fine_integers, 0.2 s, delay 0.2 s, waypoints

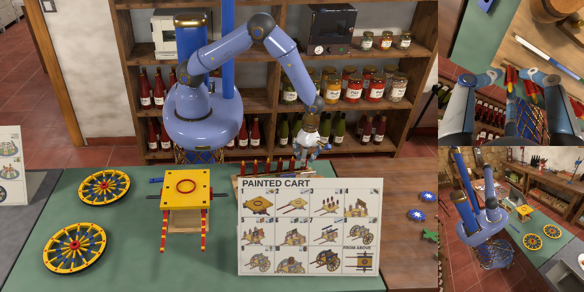R 240 441 74, 0 0 -100, 10 -99 0, 34, tips 0 -25 146, 21 13 146, -22 13 146. Base. Camera 1284 89 937, -80 1 -60, 3 100 -2
23958,44136,7380,31361,1600,21,3382,0,-2507,14650,2105,1262,14646,-2162,1277,14633,0,0,0

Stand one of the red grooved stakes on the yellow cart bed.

23988,44121,7392,31398,1459,49,2530,0,-2007,14650,1705,963,14646,-1762,1077,14633,-36,38,-4
